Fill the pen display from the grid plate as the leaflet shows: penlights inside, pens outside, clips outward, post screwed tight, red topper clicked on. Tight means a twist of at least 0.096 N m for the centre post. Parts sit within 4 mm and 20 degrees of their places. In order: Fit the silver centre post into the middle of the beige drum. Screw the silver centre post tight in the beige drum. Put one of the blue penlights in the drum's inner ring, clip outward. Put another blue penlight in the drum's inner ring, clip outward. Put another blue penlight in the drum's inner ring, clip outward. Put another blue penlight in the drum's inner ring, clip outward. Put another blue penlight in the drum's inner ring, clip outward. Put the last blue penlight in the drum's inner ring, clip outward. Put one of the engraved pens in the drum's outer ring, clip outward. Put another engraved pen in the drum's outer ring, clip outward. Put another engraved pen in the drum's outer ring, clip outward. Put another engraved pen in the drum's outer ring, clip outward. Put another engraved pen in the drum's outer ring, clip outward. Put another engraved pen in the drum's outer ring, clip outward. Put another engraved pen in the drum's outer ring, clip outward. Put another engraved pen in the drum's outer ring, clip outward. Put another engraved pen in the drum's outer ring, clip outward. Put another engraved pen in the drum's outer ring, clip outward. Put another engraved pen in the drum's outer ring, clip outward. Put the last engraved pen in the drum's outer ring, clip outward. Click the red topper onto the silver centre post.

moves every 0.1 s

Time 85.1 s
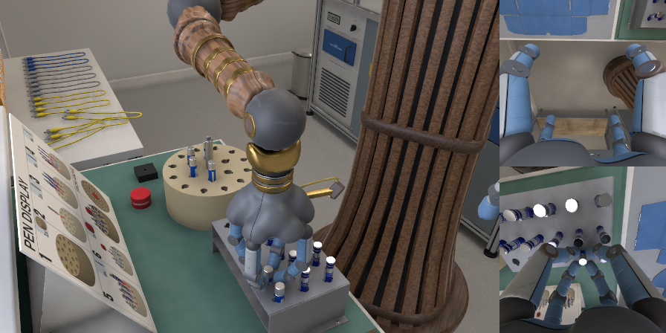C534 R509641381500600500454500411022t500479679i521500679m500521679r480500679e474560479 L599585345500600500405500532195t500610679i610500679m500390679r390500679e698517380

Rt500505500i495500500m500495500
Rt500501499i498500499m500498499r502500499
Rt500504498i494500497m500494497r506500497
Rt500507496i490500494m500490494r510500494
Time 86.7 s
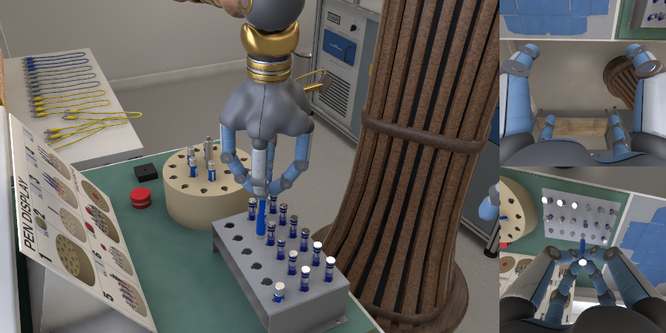C534 R506603394499600499491499400011t500484678i516500678m500515678r485500678e464540491 L599585345500600500405500532195t500610679i610500679m500390679r390500679e698517380

R486493553501454499500e479498540
R486498553501453500500e481502542
R486499553501453500500e483505544
R486499553502453500500e485505545
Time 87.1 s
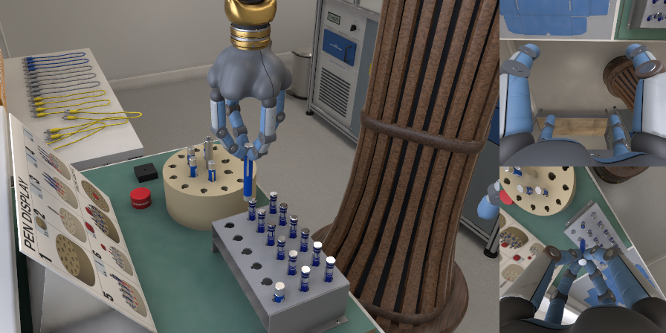C534 R500601417500600499559499419011t500484678i516500678m500515678r485500678e455540512 L599585345500600500405500532195t500610679i610500679m500390679r390500679e698517380

R486501553502454500500e487503546
R487502552501455500500e490505546
R488502550501455500500e492507547
R488504549501456500500e495507546
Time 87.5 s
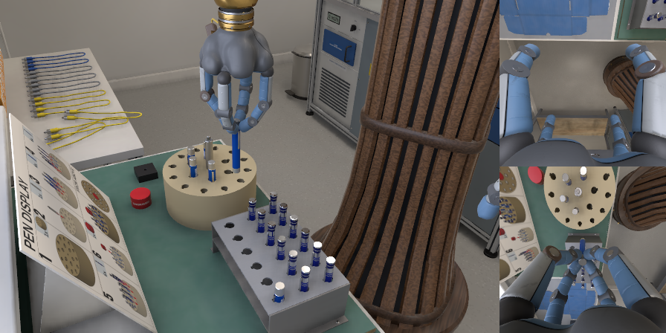C534 R494602440499600499597500476011t500484678i516500678m500515678r485500678e450542535 L599585345500600500405500532195t500610679i610500679m500390679r390500679e698517380

R489510547501460500500e498510544
R490518542501467500500e500512542
R492524533501476500500
R496524519501488500500
